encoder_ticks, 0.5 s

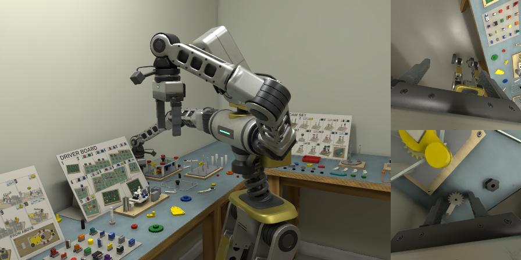R joints 85 84 -128 48 -58 59 131, 261 -708 17, 0 0 -100, -7 100 0, 53. L joints 134 44 -96 86 -59 115 -132, 403 236 462, 0 0 -100, 0 -100 0, 110. Torso joints 447. Base. Camera 697 1112 629, -38 -90 -19, -92 39 -2
3014,3004,590,2591,1385,2721,3536,53,3570,2544,950,3023,1381,3361,541,110,447,0,0,2048

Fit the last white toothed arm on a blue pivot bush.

3014,3005,591,2591,1384,2721,3536,0,3570,2544,950,3024,1381,3361,541,110,447,0,0,2048
